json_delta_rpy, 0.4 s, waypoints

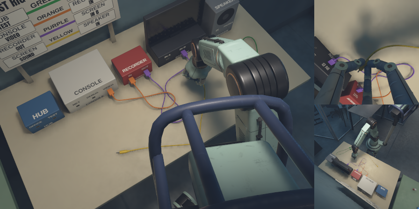R 386 -185 85, 14 -9 -99, -29 95 -13, 6, tips 0 -13 146, 7 6 144, -7 8 144. Base. Camera 11 304 1113, 34 -26 -90, -65 -76 -2

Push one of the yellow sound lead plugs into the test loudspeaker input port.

{"arm": {"position": {"x": 18.9, "y": -148.1, "z": -17.1}, "rotation": {"roll": -2.1, "pitch": -2.3, "yaw": -15.8}, "grip": 0.00, "thumb": {"thumb_x": 0.0, "thumb_y": 8.7, "thumb_z": -4.2}, "index": {"index_x": -3.0, "index_y": -4.0, "index_z": -2.5}, "middle": {"middle_x": 5.6, "middle_y": -7.1, "middle_z": -4.2}}, "base": {"forward": 0.1, "left": 0.0, "turn_left": 0.0}}
